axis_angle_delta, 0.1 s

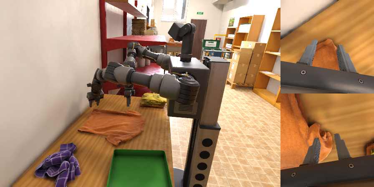R 421 -180 874, -1 0 -100, 0 -100 0, 32. L 676 -125 867, 28 -31 -91, -73 -69 1, 44. Base. Camera 208 978 1414, 10 -93 -36, -99 -12 4

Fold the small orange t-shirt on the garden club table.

right position: -1.0 0.0 0.4; rotation: -0.01 -1.00 0.05 0.7
left position: -1.1 0.0 0.7; rotation: -0.02 -1.00 -0.06 0.7
base: -0.1 0.0 0.0
